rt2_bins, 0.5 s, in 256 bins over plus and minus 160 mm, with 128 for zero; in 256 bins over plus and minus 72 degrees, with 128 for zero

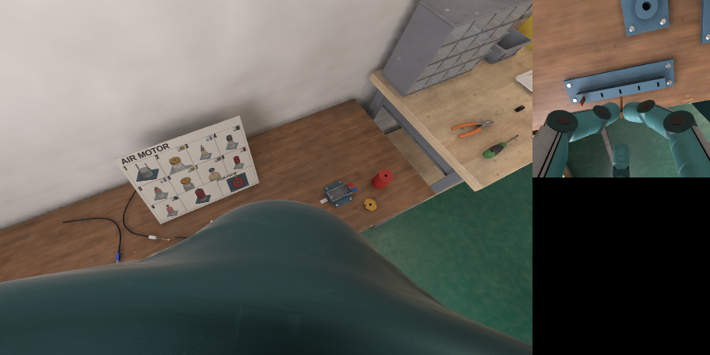R -89 462 118, 0 0 -100, -15 -99 0, 28, tips 0 -10 152, 9 5 152, -40 23 152. Base. Camera 91 9 868, 44 6 -90, 14 -99 0

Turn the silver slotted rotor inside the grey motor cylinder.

0 174 101 154 128 127 93 207 128 128 128 128 128 128 128 128 128 128 128 128
